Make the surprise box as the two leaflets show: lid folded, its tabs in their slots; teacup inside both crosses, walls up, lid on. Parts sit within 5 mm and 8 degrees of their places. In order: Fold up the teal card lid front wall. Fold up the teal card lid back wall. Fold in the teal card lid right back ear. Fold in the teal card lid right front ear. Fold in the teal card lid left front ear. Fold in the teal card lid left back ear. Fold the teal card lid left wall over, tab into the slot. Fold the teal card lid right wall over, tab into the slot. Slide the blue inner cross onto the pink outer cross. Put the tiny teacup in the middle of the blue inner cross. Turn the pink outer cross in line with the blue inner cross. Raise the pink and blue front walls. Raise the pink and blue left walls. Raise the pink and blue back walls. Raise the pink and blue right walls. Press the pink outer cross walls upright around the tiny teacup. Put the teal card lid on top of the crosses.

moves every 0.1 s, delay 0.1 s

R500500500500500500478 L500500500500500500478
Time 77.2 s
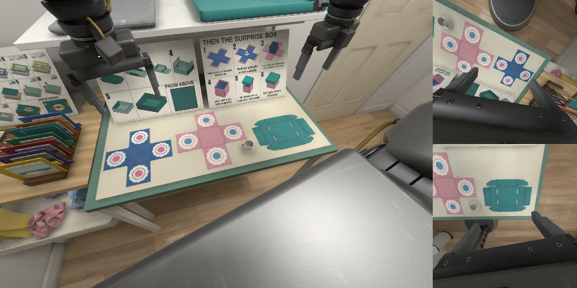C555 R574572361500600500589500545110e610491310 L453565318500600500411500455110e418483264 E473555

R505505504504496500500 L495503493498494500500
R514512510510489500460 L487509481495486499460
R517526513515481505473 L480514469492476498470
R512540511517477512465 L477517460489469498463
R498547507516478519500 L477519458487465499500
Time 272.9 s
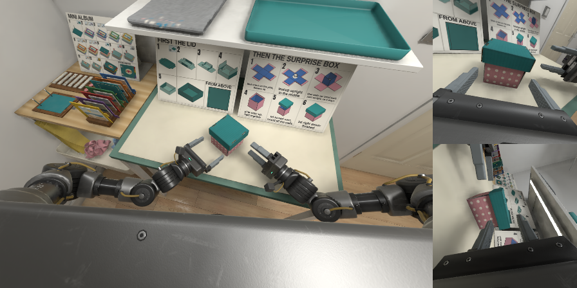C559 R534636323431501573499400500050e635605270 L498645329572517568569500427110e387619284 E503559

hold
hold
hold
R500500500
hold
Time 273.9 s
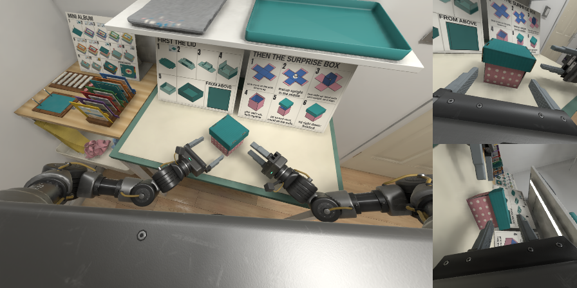C559 R534636323431500573499400500050e635605270 L498645329572517568569500427110e387619284 E503559

hold
hold
hold
hold
hold
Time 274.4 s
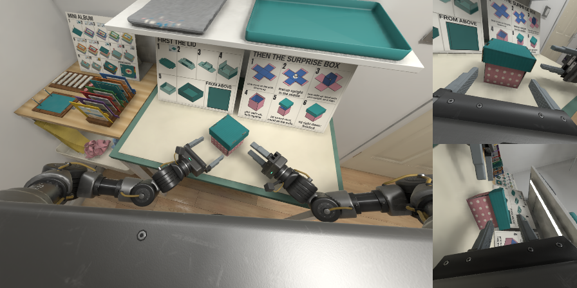C559 R534636323431500573499400500050e635605270 L498645329572517568569500427110e387619284 E503559

done
